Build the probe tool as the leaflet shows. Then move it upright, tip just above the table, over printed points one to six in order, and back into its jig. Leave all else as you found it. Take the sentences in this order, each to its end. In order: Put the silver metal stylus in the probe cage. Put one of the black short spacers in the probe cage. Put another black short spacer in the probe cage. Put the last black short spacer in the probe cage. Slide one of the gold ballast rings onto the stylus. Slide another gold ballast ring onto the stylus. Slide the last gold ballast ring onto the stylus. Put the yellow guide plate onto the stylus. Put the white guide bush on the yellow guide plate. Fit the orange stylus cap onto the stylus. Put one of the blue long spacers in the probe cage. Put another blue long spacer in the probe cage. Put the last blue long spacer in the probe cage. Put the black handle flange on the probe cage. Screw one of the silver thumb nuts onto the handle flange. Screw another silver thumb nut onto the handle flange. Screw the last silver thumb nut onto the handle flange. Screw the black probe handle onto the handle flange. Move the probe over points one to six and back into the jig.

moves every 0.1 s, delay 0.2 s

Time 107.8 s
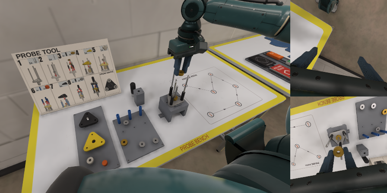C546 R533575357500600500410500457026e597524320 L392596244501600500428500431110e379535171 E474546

R501509501
R500512501
R500515499
R500517499
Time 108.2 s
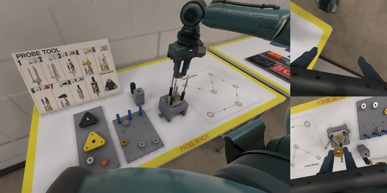C546 R533579358500600500410501457026e597525320 L392596244501600500428500431110e379535171 E474546

R500517499e501501500
R500515499 Le500500501
R500512500
R500508500
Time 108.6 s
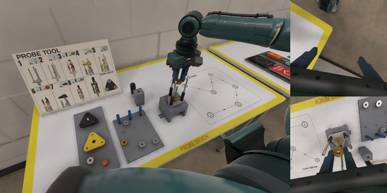C546 R533587357500600500410501457026e598528320 L392597244501600500428500431110e379535171 E474546

R500504500
hold
hold
hold
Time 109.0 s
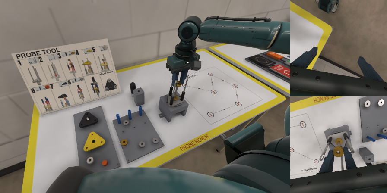C546 R533589357500600500410500457026e598528320 L392596244501600500428500431110e379535171 E474546

R499500500
R499501500
R499502500
hold
R500502501
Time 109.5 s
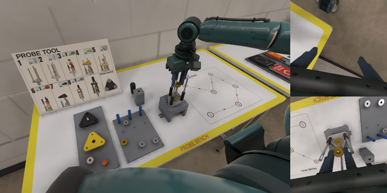C546 R533589357500600500410500457026e598528320 L392596244501600500428500431110e379535171 E474546

R500503501
R500503500
R499503500e500497500
R500503500
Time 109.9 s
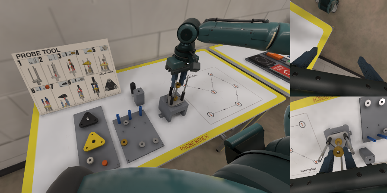C546 R533591357500600500410501457026e597529320 L392596244501600500428500431110e379535171 E474546

R500503500
R500503500
R500502500
R500503500
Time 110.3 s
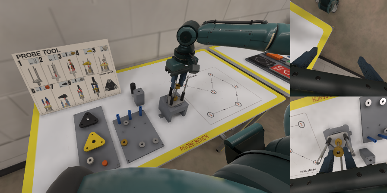C546 R533592357500600500410501457026e597528321 L392596244501600500428500431110e379535171 E474546

R500504500
R500505500
R500506500
R500506500
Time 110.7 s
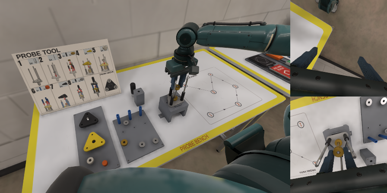C546 R533594357500600500410500457026e597529321 L392596244501600500428500431110e379535171 E474546

R500505500
R500504500
hold
R500501500
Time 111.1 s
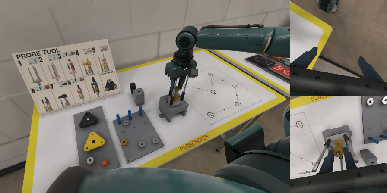C546 R533596357500600500410501457026e597529321 L392596244501600500428500431110e379535171 E474546

hold
hold
R500500500500500500514
R500500500500500500509
hold
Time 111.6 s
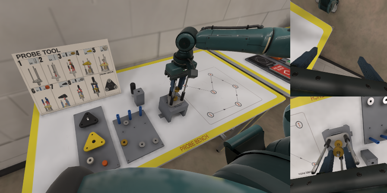C546 R533597357500600500410501457026e597530321 L392596244501600500428500431110e379535171 E474546

hold
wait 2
R500496500
R500492500
R500485500
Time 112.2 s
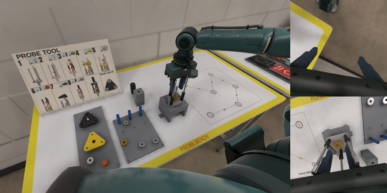C546 R533597357500600500410501457035e597530321 L392596244501600500428500431110e379535171 E474546

R500478501
R499470501
R499465500
R498460499e499487499
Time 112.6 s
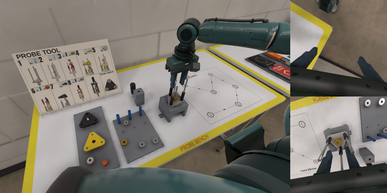C546 R533589358500600500410500457035e597528320 L392596244501600500428500431110e379535171 E474546

R495459495
R485469487
R474482478
R468493474
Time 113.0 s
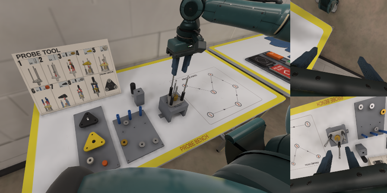C546 R532574357500600501410500457035e597523320 L392596244501600500428500431110e379535171 E474546

R466498473500500500510e482490510
R465501473
R464501473
R464500473
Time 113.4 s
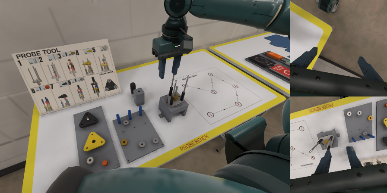C546 R519569346501600501410501457041e590519324 L392596244501600500428500431110e379535171 E474546

R464500474e470489511
R465501474
R466501474
R466501473
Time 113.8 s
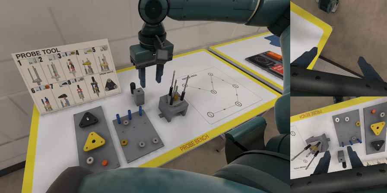C546 R504569335501600501410501457045e578515329 L392596244501600500428500431110e379535171 E474546

R467502473
R467508474e464494506
R468515476
R474525481
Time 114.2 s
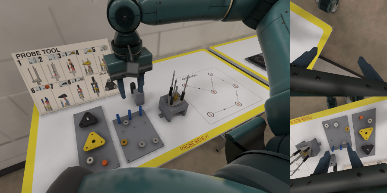C546 R490569323501600501410501457045e564512332 L392596244501600500428500431110e379535171 E474546

R482534486
R490540492
R496542498e490518504
R499543501
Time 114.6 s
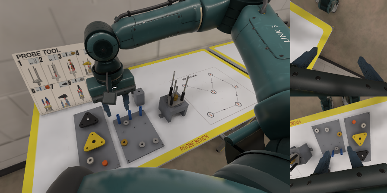C546 R478582314501600501410501457045e550515335 L392596244501600500428500431110e379535171 E474546

R500544502
R501544502
R501543502
R500541500e493520501
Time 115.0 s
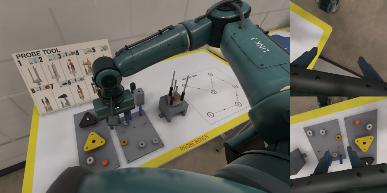C546 R477599314501600501410501457045e546523336 L392596244501600500428500431110e379535171 E474546

R500538499 Le500501500
R500531499
R500524500
R500518500
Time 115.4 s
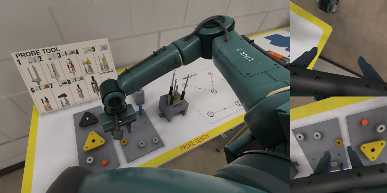C546 R478618314501600501410501457045e543532337 L392595244501600500428500431110e379535171 E474546

R500511500
hold
R500501499
hold
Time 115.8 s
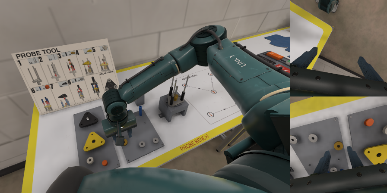C546 R478625314500600501410501457045e541537337 L392596244501600500428500431110e379535171 E474546

hold
R500502499
R500505499
R499509499
R499511499
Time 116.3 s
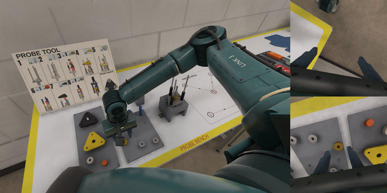C546 R478625314500600501410501457045e541537337 L392596244501600500428500431110e379535171 E474546

R500512500
R501512500
R501509500
R500506500
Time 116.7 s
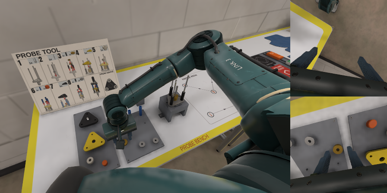C546 R477629313500600501410501457045e540540336 L392596244501600500428500431110e379535171 E474546

R500503500
hold
hold
R500500500500500500460
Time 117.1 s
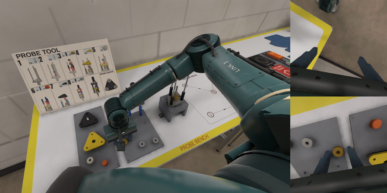C546 R477632313500600501410501457045e540542336 L392596244501600500428500431110e379535171 E474546

R500500500500500500460
R500500500500500500460
R500500500500500500467
hold
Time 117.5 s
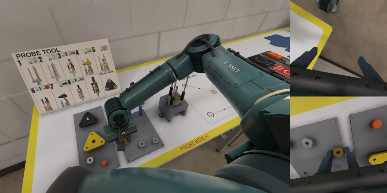C546 R478632313500600501410501457033e540542336 L392596244501600500428500431110e379535171 E474546

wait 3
R500497500
R500492500
R499484500
R499478500
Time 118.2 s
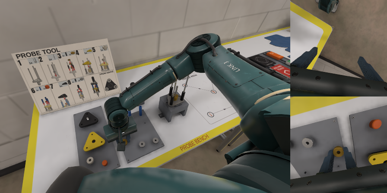C546 R478632313500600501410501457027e540542336 L392596244501600500428500431110e379535171 E474546

R500470501e504480501
R500463501 Le500500501
R500459500
R500458499e507476499
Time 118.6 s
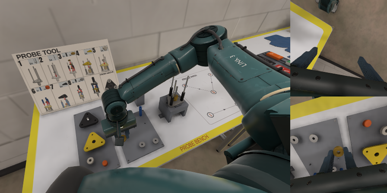C546 R477622313500600501410500457027e542538337 L392597244501600500428500431110e379535171 E474546

R499455500
R499456500
R499455500
R500455502
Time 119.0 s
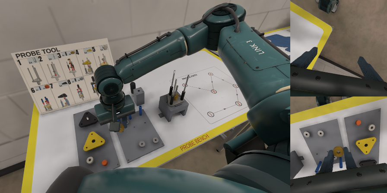C546 R477604313500600501410500457027e545525337 L392595244501600500428500431110e379535171 E474546

R503455503e509476495
R507457505
R515462511
R524470518
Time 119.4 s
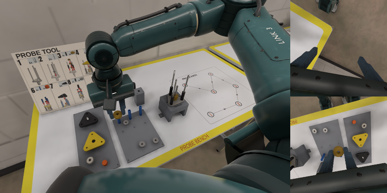C546 R478582314500600501410500457027e549516335 L392595244501600500428500431110e379535171 E474546

R531481523
R535492525
R536498527e538504493
R535500527
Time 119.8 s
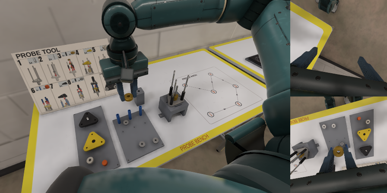C546 R489571322500600500410500457027e561512333 L392596244501600500428500431110e379535171 E474546

R535500527
R536502527
R536500528
R536499528
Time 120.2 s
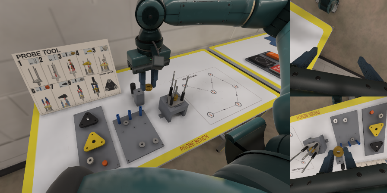C546 R502572333500600500410500457027e577516330 L392596244501600500428500431110e379535171 E474546

R535499528
R535500527e522505487
R534500526
R531500524
